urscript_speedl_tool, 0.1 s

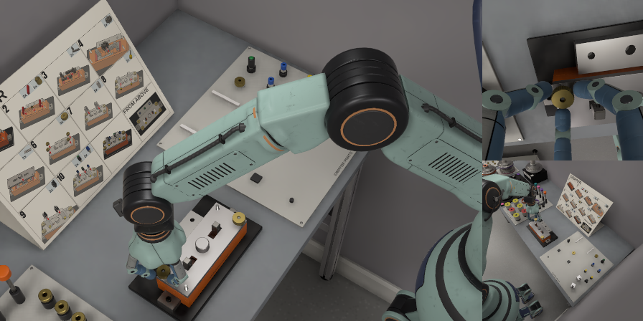R -137 1078 533, 0 100 0, 95 0 30, 27, tips 0 -21 147, 19 11 147, -19 11 147. Base. Camera 1153, 0 81 58, 100 0 0

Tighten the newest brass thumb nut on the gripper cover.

speedl(in_tool([0.000, 0.000, -0.010, 0.00, 0.00, -0.30]), a=5)
rq_move(206)
set_thumb([0.000, 0.000, 0.000])
set_index([0.000, 0.000, 0.000])
set_middle([0.000, 0.000, 0.000])
set_base([0.000, 0.000, 0.00])
